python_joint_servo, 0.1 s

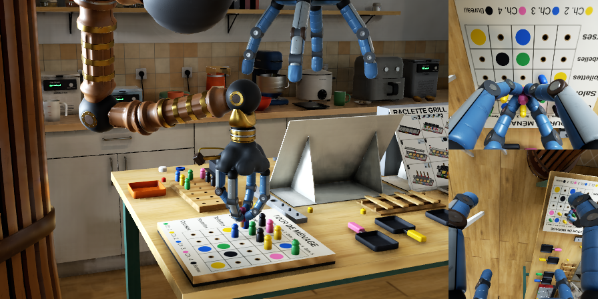R joints 11 68 -68 104 72 -115 -5, 580 93 477, 0 0 -100, 0 100 0, 195, tips 0 -110 179, 109 0 179, 0 109 179, -109 0 179. L joints -41 -24 40 124 15 -104 1, 395 317 106, 0 0 -100, -99 11 0, 12, tips 0 15 177, 15 0 178, 0 -17 177, -16 0 177. Torso joints 650. Camera 748 -871 551, -31 92 -23, 95 32 0
right.servo_j([0.188, 1.191, -1.185, 1.811, 1.258, -2.014, -0.095])
right.gripper.move(0.195)
right.move_thumb(0.000, -0.110, 0.179)
right.move_index(0.109, 0.000, 0.179)
right.move_middle(0.000, 0.109, 0.179)
right.move_ring(-0.109, 0.000, 0.179)
left.servo_j([-0.719, -0.412, 0.696, 2.158, 0.269, -1.823, 0.023])
left.gripper.move(0.012)
left.move_thumb(0.000, 0.015, 0.177)
left.move_index(0.015, 0.000, 0.178)
left.move_middle(0.000, -0.017, 0.177)
left.move_ring(-0.016, 0.000, 0.177)
torso.move(0.650)

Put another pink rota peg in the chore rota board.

left.servo_j([-0.715, -0.418, 0.680, 2.125, 0.265, -1.782, 0.024])
left.gripper.move(0.000)
left.move_thumb(0.000, -0.009, 0.162)
left.move_index(-0.020, 0.000, 0.151)
left.move_middle(0.000, 0.018, 0.151)
left.move_ring(0.019, 0.000, 0.151)
